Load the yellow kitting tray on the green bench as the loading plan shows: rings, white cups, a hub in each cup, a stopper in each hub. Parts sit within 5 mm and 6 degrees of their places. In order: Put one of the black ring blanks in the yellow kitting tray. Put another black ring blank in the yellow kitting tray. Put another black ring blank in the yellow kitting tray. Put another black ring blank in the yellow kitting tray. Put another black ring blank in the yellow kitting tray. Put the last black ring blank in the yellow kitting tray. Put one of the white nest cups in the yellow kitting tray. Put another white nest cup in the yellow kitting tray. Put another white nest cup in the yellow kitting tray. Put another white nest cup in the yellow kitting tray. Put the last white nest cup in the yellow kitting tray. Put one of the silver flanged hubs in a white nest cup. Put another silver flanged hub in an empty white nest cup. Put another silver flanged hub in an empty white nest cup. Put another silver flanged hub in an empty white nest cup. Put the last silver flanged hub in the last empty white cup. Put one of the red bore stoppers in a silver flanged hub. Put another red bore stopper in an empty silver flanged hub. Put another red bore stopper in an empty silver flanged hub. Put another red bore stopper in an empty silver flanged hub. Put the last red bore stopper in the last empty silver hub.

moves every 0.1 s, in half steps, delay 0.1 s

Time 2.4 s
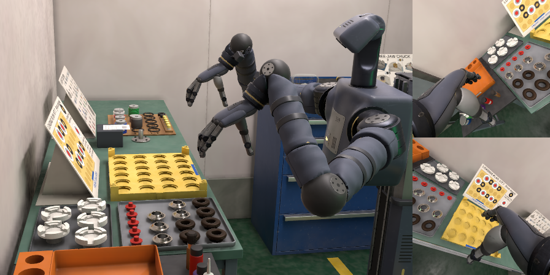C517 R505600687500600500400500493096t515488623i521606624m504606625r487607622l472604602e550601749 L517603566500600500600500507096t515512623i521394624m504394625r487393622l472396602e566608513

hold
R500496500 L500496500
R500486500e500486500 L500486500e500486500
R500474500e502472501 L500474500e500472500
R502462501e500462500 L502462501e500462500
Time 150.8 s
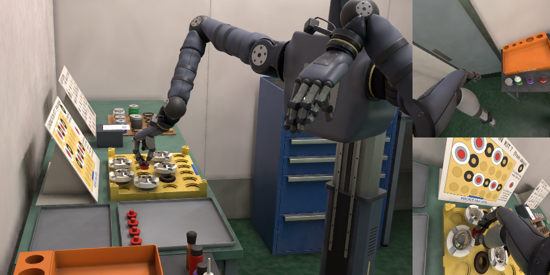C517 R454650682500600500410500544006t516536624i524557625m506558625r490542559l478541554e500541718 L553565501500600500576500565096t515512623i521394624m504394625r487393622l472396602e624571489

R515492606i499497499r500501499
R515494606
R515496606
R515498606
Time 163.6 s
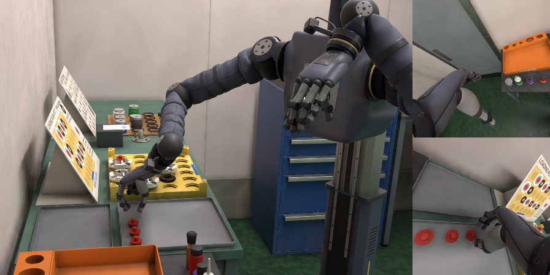C517 R453662610500600500404500529026t515527624i524567625m506567625r490540566l478540559e482595681 L553565501500600500576500565096t515512623i521394624m504394625r487393622l472396602e624571489

R500538500e501508492
R500528500t500503500i500496500m500496500
R500516500t500504500i500495500
R500508500i500495500m500496500
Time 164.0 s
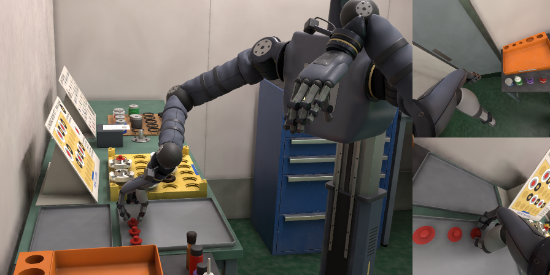C517 R453670610500600500404500529022t515528624i524565625m506565625r490540566l478540559e483596680 L553565501500600500576500565096t515512623i521394624m504394625r487393622l472396602e624571489

Rt500503500i500495500m500495500
Rt500503500i500495500
Rt500503500i500495500m500495500
Rt500503500i500495500m500495500
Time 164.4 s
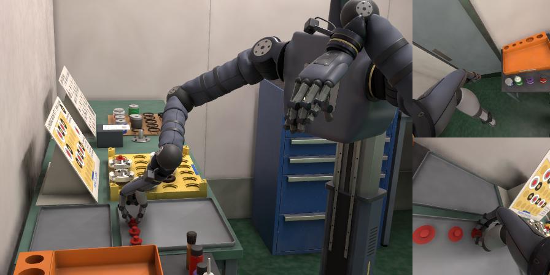C517 R453670610500600499404500529012t515532624i524558625m506560625r490540566l478540559e483597680 L553565501500600500576500565096t515512623i521394624m504394625r487393622l472396602e624571489

Rt500503500i500495500m500495500
R502496501t500499500i500494500m500495500
R501484503t500503499i499498499m500499499
R501474509t501508498i499498498m500498498r500500498l500500498
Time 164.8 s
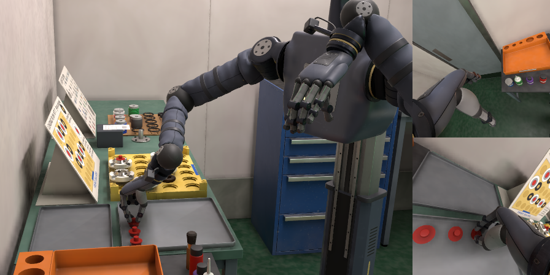C517 R453670610500600500404500529008t515532625i524554626m506555626r490540566l478540559e483597680 L553565501500600500576500565096t515512623i521394624m504394625r487393622l472396602e624571489

R505470535t501509498r500500497
R510470565t501509498i499497499m500497499r500500497l501500497
R513470585t501507498r500500497
R515472595r500500497l501501498
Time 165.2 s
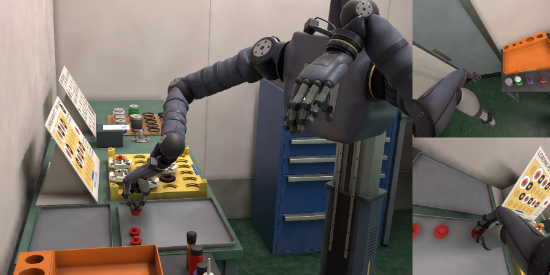C517 R455663620500600499404500529006t515535624i524555626m506556625r490540563l479540557e483592688 L553565501500600500576500565096t515512623i521394624m504394625r487393622l472396602e624571489

R517476597r500500497l500500498
R515476597
R515476595r500501498l500500498
R517478597
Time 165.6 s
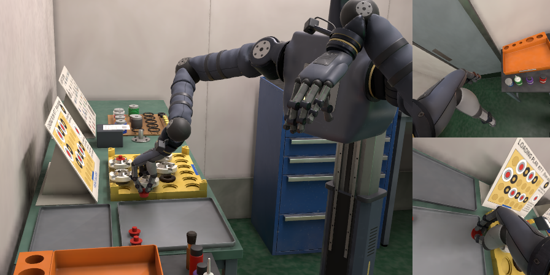C517 R458657641500600499404500529006t515534624i524555626m506556625r490540560l479540554e488577705 L553565501500600500576500565096t515512623i521394624m504394625r487393622l472396602e624571489

R517480597
R517478597r500501499l500501499
R517478597
R514480598
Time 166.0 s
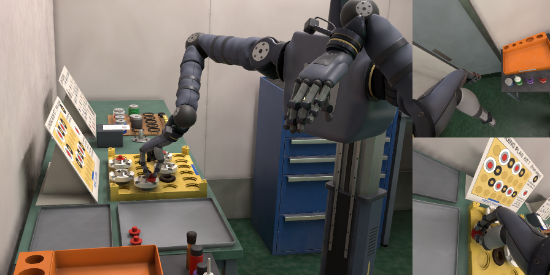C517 R462653663500600499404500529006t515534624i524555626m506556625r490541558l478541553e496557717 L553565501500600500576500565096t515512623i521394624m504394625r487393622l472396602e624571489

R514482598e545414523
R516482599
R516484599
R516486599
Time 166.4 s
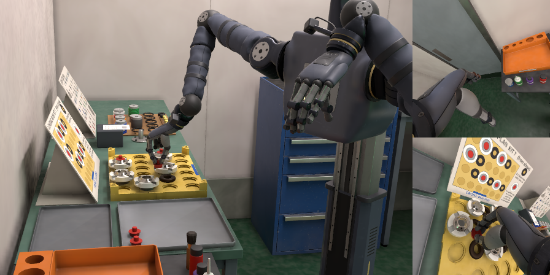C517 R465649684500600499404500529006t515534624i524555626m506556625r490542558l478541553e506538722 L553565501500600500576500565096t515512623i521394624m504394625r487393622l472396602e624571489

R514490594
R513496585
R510510567
R508520544
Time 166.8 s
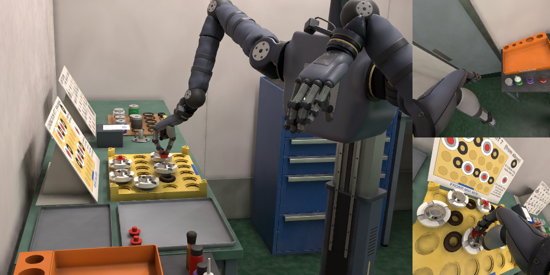C517 R468647704500600499404500529006t515534624i524555626m506556625r490542558l478541553e514527723 L553565501500600500576500565096t515512623i521394624m504394625r487393622l472396602e624571489

R504514521
R501504507503500499500
hold
hold
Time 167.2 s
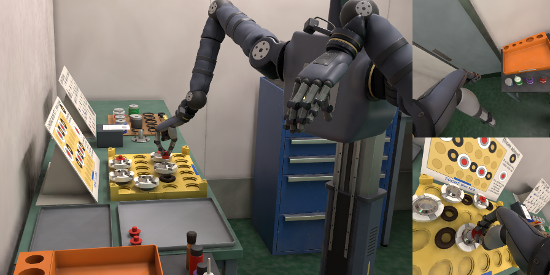C517 R469650708500600500404500529006t515534624i524555626m506556625r490542558l478541553e515528724 L553565501500600500576500565096t515512623i521394624m504394625r487393622l472396602e624571489

R499516497
R499532497
R498534499499500502500
R498526499
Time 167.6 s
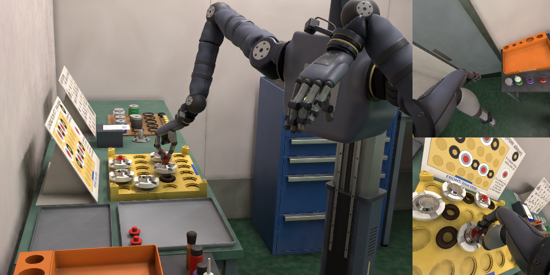C517 R469654708500600500404500529006t515534624i524555626m506556625r490542558l478541553e513532724 L553565501500600500576500565096t515512623i521394624m504394625r487393622l472396602e624571489

R500516500500500500500
R501510498t500505499i499497499r500501499
R501504498t500502500i500499500m500499500r500500499
R500498500t500499500i500501500m500501500r500499500
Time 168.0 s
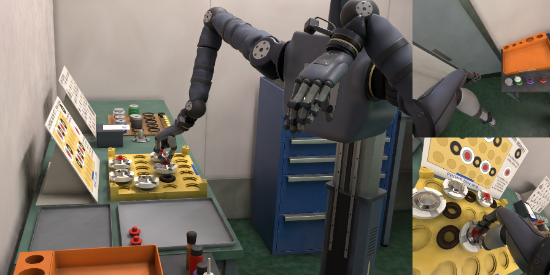C517 R469658708500600500404500529007t515534624i524555626m506556625r490542558l478541553e511536725 L553565501500600500576500565096t515512623i521394624m504394625r487393622l472396602e624571489

R499494502t500498500i500502500m500502500r500500501
R500488500t500497500i500504500m500504500
R501476498t500496500i500505500m500505500
R500466494t500494500i500510500m500509500r500499503l501498502
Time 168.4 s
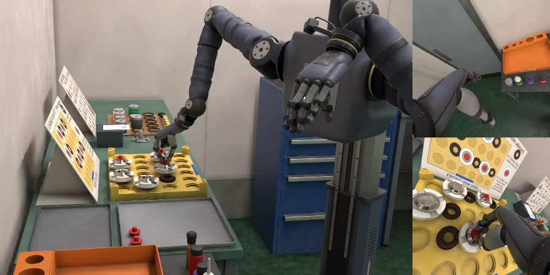C517 R469656708500600500404500529013t515531624i524558626m506559626r490542558l478541552e512534725 L553565501500600500576500565096t515512623i521394624m504394625r487393622l472396602e624571489

R496472466t500496500r500498504l501498503
R493484432t500498500m500504500r500498504l501498503
R489496409500498500500r500499503l500500504
R488502402
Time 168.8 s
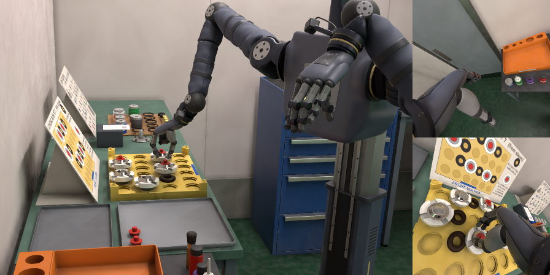C517 R468650698500600500404500529025t515527624i524567626m506567626r491540563l479539556e512532724 L553565501500600500576500565096t515512623i521394624m504394625r487393622l472396602e624571489

R489504399r500500502l500500503
R491504399500498500500
R489504399r500500502l500500501
R489506399
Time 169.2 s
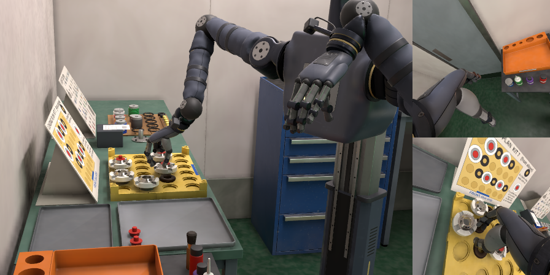C517 R465651676500600500404500527026t515527624i524567626m506567626r491540565l479539559e504542722 L553565501500600500576500565096t515512623i521394624m504394625r487393622l472396602e624571489

R489506399500498500500
R487506400
R489508400
R489510399
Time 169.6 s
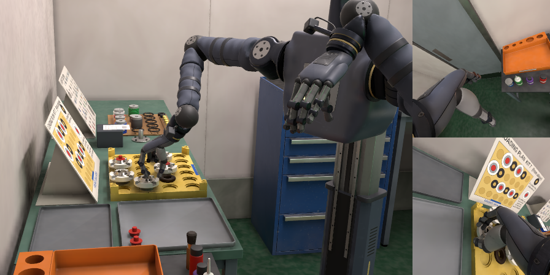C517 R463653654500600500404500527026t515527624i524567626m506567626r491540566l479539559e495559716 L553565501500600500576500565096t515512623i521394624m504394625r487393622l472396602e624571489

R489510399500498500500
R489510400
R489510400
R489510400499498502500
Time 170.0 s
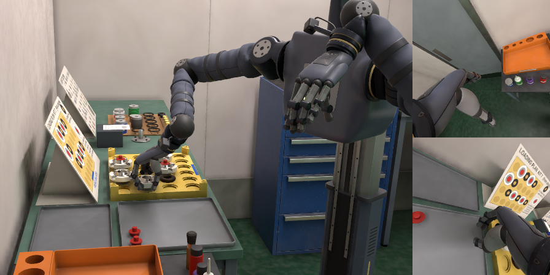C517 R460655631500600500403500526026t515527624i524567626m506567626r491540566l479539559e487578703 L553565501500600500576500565096t515512623i521394624m504394625r487393622l472396602e624571489

R489512400e476554417
R490514401
R491514406
R492516415498498499500
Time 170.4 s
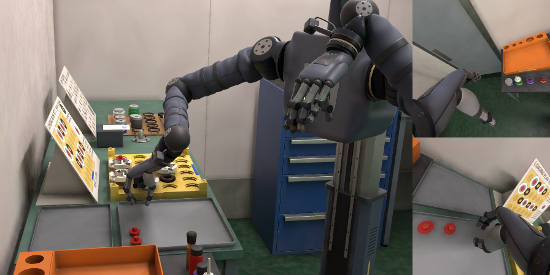C517 R458658609500600500403500525026t515527624i524567626m506567626r491540566l479539559e482591685 L553565501500600500576500565096t515512623i521394624m504394625r487393622l472396602e624571489

R493518432
R494518450
R497512475
R500504494
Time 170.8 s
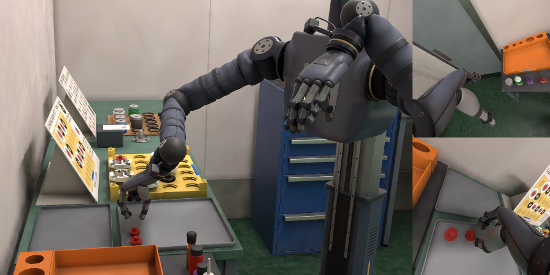C517 R456662596501600500403501524026t515527624i524567626m506567626r491540566l479539559e481598670 L553565501500600500576500565096t515512623i521394624m504394625r487393622l472396602e624571489

hold
hold
hold
hold
R498518499
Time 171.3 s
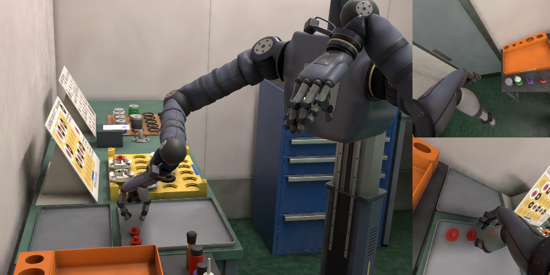C517 R456662596500600500403500524026t515527624i524567626m506567626r491540566l479539559e481598669 L553565501500600500576500565096t515512623i521394624m504394625r487393622l472396602e624571489

R497534501
R499536502e503508493
R500528500t500504500i500494500m500495500
R501516498t500505500i500493500m500494500
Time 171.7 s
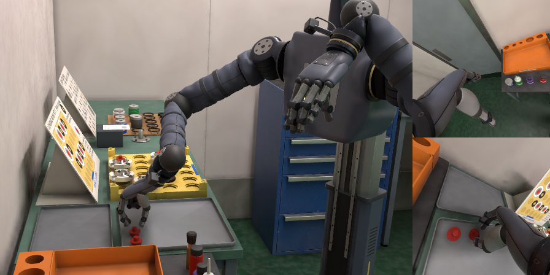C517 R456668596500600500403500524026t515527624i524567626m506567626r491540566l479539559e482600669 L553565501500600500576500565096t515512623i521394624m504394625r487393622l472396602e624571489

R502508501t500505500i500493500m500494500
R500502500t500504500i500493499m500494499
Rt500504500i500493500m500494500
Rt500504500i500494500m500495500
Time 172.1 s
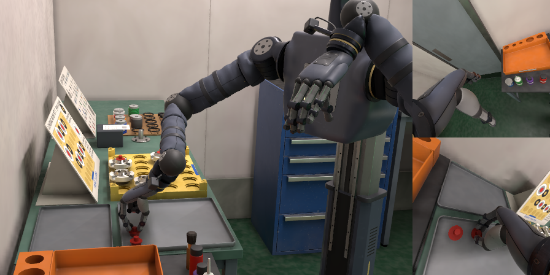C517 R456670596500600500403500524012t515532624i524559626m506560625r491540566l479539559e482601668 L553565501500600500576500565096t515512623i521394624m504394625r487393622l472396602e624571489

Rt500499500i500494500m500499500
Rt500505499i499498499m500498499
R500498500t501509497i499498498m500497498r500500498l500500498
R499486502t501507498i499500499m500498499r500500497l501500497
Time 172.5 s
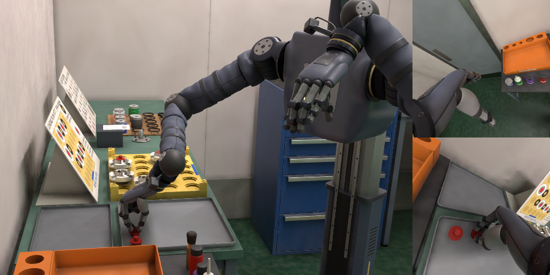C517 R456670596500600500403500524008t515532625i524553626m506557626r491540566l479539559e482601668 L553565501500600500576500565096t515512623i521394624m504394625r487393622l472396602e624571489

R498472510
R492470536t500504499i499497499r500500497l501500497
R484472565l500501498
R478474586
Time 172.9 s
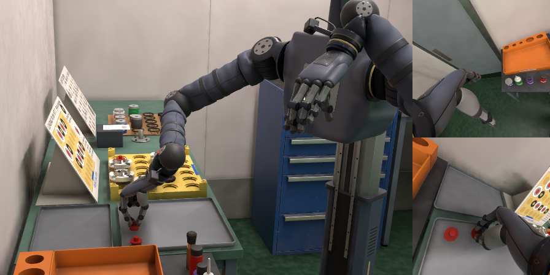C517 R455665599500600500403500524007t515534624i524555626m507557626r491539563l479539556e482598672 L553565501500600500576500565096t515512623i521394624m504394625r487393622l472396602e624571489

R476476596r499501499l500501499
R475478598e508442581
R476478596e511436578
R476478596t501505499m499497498r500501499
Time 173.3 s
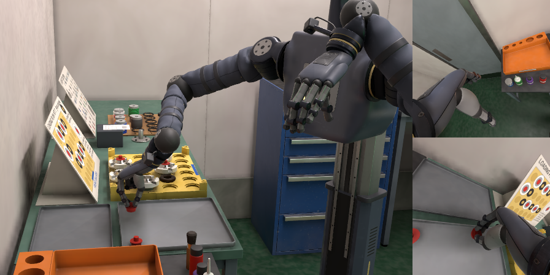C517 R450660619500600500403500524007t515534624i524555626m507557626r490540561l479540555e483588690 L553565501500600500576500565096t515512623i521394624m504394625r487393622l472396602e624571489

R475480598
R475480598
R475482600502500501500
R475482600
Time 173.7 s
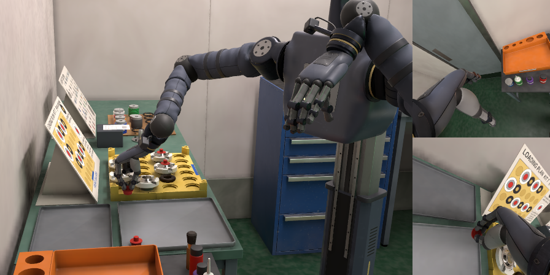C517 R445656641500600499403500524007t515534624i524555626m506557625r490541560l479540554e488573706 L553565501500600500576500565096t515512623i521394624m504394625r487393622l472396602e624571489

R475482598
R475482598
R475482598
R477484594
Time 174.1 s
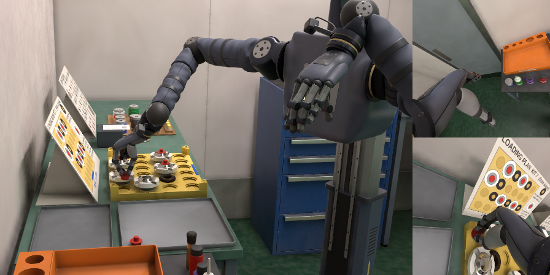C517 R439652662500600500403500524007t515534624i524555626m506557625r490541560l479540554e495559716 L553565501500600500576500565096t515512623i521394624m504394625r487393622l472396602e624571489

R478488586
R482494570
R488500551
R493502527
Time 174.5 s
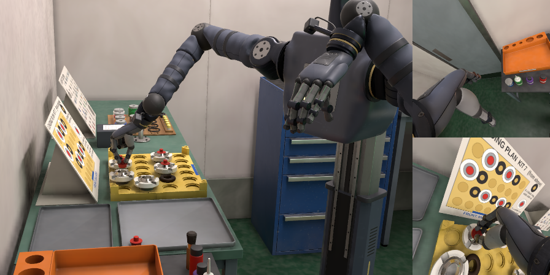C517 R435649681500600500403500524007t515534624i524555626m506556625r490541560l479540554e501549720 L553565501500600500576500565096t515512623i521394624m504394625r487393622l472396602e624571489

Rt499504499m501498500
hold
hold
R498518499494500498500
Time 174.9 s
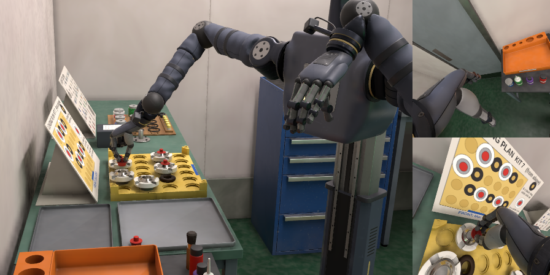C517 R434649685500600500403500524007t515534624i524555626m507557626r490541560l479540554e501547721 L553565501500600500576500565096t515512623i521394624m504394625r487393622l472396602e624571489

R496534500491500494500
R497534501493500495500t501505498m499497498
R500526500
R500516500r500501499
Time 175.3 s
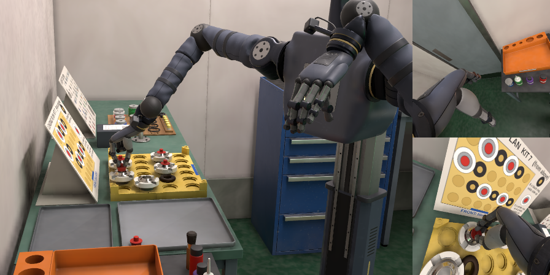C517 R433655684503600496403504524007t514534624i524555626m507557626r490541560l479540554e500550720 L553565501500600500576500565096t515512623i521394624m504394625r487393622l472396602e624571489

R501510498t501504499i500498499m500498499
Rt500501500i500499500m500499500r499500500
R500498500t500499500i500501500m500501500r500499501
R500494500t500498500i500502500m500502500
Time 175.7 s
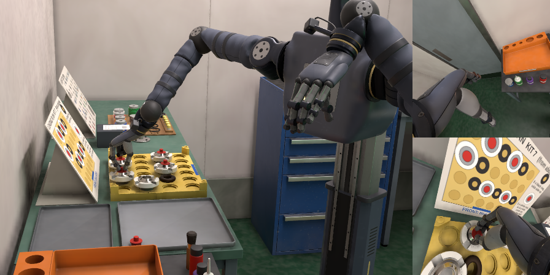C517 R433658684503600496403504524007t514534624i524555626m506557625r490541559l479540554e499552719 L553565501500600500576500565096t515512623i521394624m504394625r487393622l472396602e624571489

R500488500t500497500i500504500m500504500
R500474500t500496500i500505500m500505500
R502464494t500494500i500510500m500508500r500500502l500500502
R511472463t501497500r500500503l500500503
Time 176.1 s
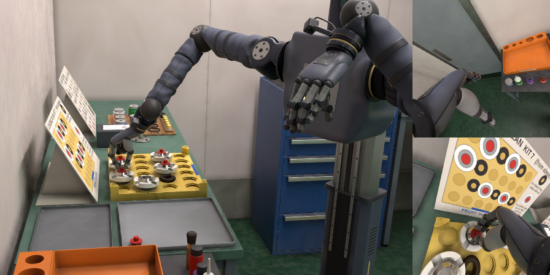C517 R433655684503600496403504524015t514530624i524559626m506561625r490541560l479540554e500550720 L553565501500600500576500565096t515512623i521394624m504394625r487393622l472396602e624571489

R519486428502498501500t501498500r500501503
R522496408r500500502l500500502
R524502399r500500502
R527504397500498500500
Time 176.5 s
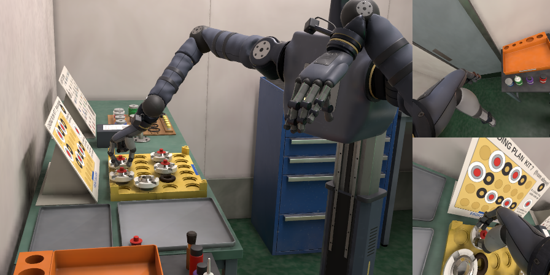C517 R437651671502600496403503523025t515527624i524567626m506567625r490541564l478540557e498553719 L553565501500600500576500565096t515512623i521394624m504394625r487393622l472396602e624571489

R529506397502498501500r500500502l500499501
R526506398
R524506398e466566452
R526508398502498501500l501500501e465562443
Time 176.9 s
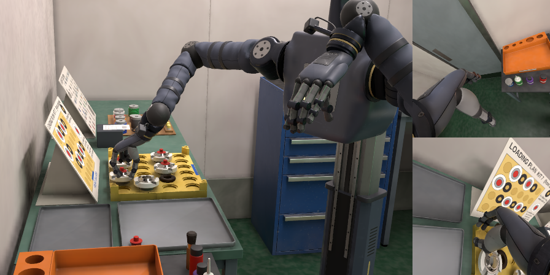C517 R442652649502600497403502523025t515527624i524567626m506567625r490541566l478539559e492566712 L553565501500600500576500565096t515512623i521394624m504394625r487393622l472396602e624571489

R527510397
R526512398502498501500
R526510398
R526510398
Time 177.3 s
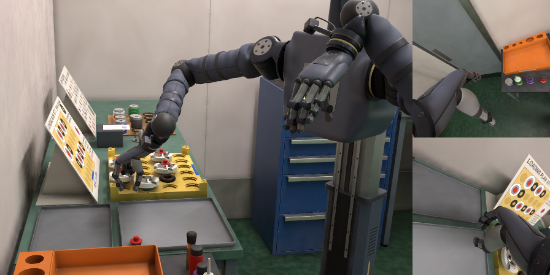C517 R448654626501600499402502521025t515527624i524567626m506567625r490541566l479539560e484580698 L553565501500600500576500565096t515512623i521394624m504394625r487393622l472396602e624571489

R526512398500498500500e482552413
R526514398501498503500e486546408
R525516400501498503500e492544404
R526518405e498538409
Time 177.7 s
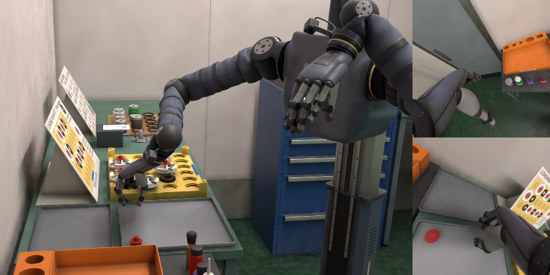C517 R453656604500600499402501520025t515527624i524567626m506567625r490541566l479539560e480593679 L553565501500600500576500565096t515512623i521394624m504394625r487393622l472396602e624571489

R523516412500498500500
R518518430
R513520451
R508512475
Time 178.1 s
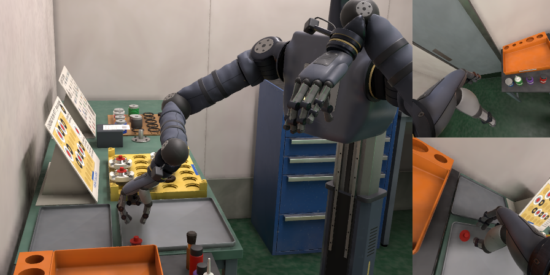C517 R458660585501600500402501519025t515527624i524567626m506567625r490541566l479539560e481600660 L553565501500600500576500565096t515512623i521394624m504394625r487393622l472396602e624571489

hold
R500500500
R499500502
hold
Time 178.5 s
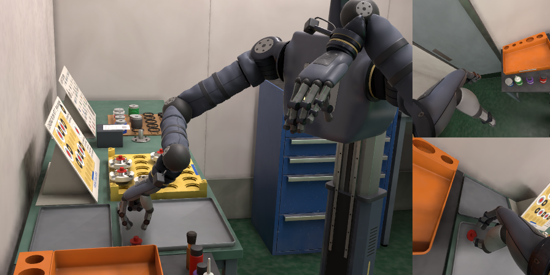C517 R459662581500600500402500519025t515527624i524567626m506567625r490541566l479539560e482601657 L553565501500600500576500565096t515512623i521394624m504394625r487393622l472396602e624571489

hold
R498518499
R498534499
R500536500
